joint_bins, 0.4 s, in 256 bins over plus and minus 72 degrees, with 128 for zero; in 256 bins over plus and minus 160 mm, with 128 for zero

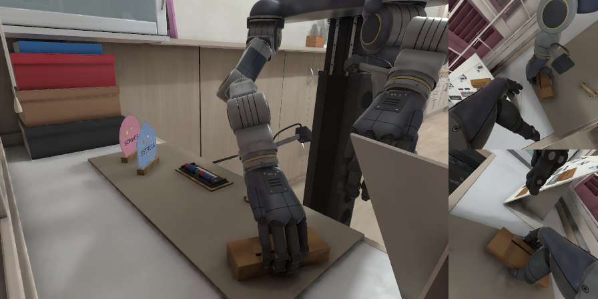R joints -35 62 -41 30 51 -52 -27, 481 294 28, 0 0 -100, 26 97 0, 52, tips 17 12 124, 21 79 125, 4 79 125, -12 78 122, -27 77 109. L joints 64 18 -26 130 28 -110 -13, 361 347 151, 0 -1 -100, -99 -10 0, 96, tips 16 11 123, 20 -104 125, 4 -99 126, -12 -98 123, -28 -95 107. Torso joints 523. Base. Camera 770 542 328, -54 -78 -32, -82 57 2

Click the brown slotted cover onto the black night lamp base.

129 128 128 131 128 126 128 99 127 128 128 128 128 128 128 128 128 128 128 128 128 128 128 128 128 128 128 128 128 128 244 128 122 129 128 134 129 128 132 127 128 131 127 129 130 129 128 128 128 128
